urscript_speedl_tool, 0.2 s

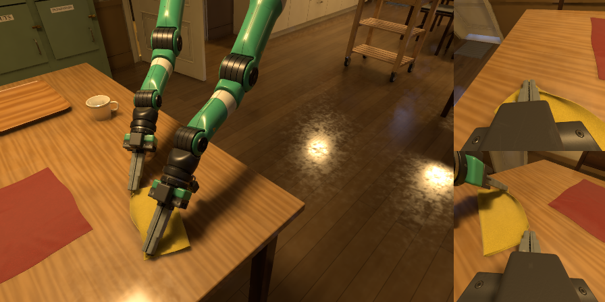R -244 552 556, -8 58 -81, -99 0 10, 1. L -165 551 372, -34 63 -70, -90 0 43, 1. Base. Camera 570, 0 62 79, 100 0 0

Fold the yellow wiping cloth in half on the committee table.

speedl(in_tool([0.000, 0.000, 0.000, 0.00, 0.00, 0.00]), a=5) # right
rq_move(255) # right
speedl(in_tool([0.001, 0.002, 0.001, 0.00, 0.00, 0.00]), a=5) # left
rq_move(255) # left
set_base([0.000, 0.000, 0.00])
